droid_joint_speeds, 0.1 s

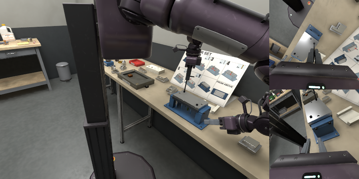R joints 68 42 -111 68 -52 53 -161, 407 -166 68, -40 72 -57, 92 28 -28, 26. L joints 97 22 -108 112 -73 0 147, 383 47 196, 0 0 -100, 53 85 0, 5. Torso joints 916. Base. Camera -7 -592 510, 13 86 -49, 99 -15 1

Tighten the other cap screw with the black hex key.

[0.00, 0.00, 0.00, 0.00, 0.00, 0.00, 0.00, 0.77, -0.01, 0.01, 0.00, -0.01, -0.01, 0.00, 1.36, 0.96, 0.000, 0.000, 0.000, 0.00]
